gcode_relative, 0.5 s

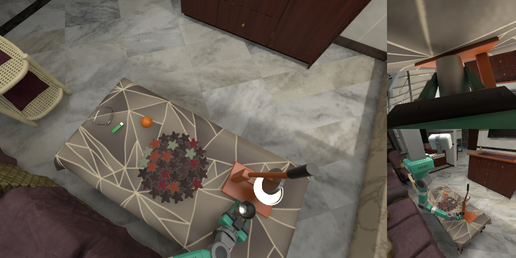R 307 -192 63, 85 -22 -47, 25 97 0, 59. Base. Camera 249 28 883, 31 18 -93, 50 -87 0

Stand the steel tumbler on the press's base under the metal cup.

G91 G1 X53.5 Y-14.3 Z-5.7 A-0.4 B-0.3 C0.0 S49.4
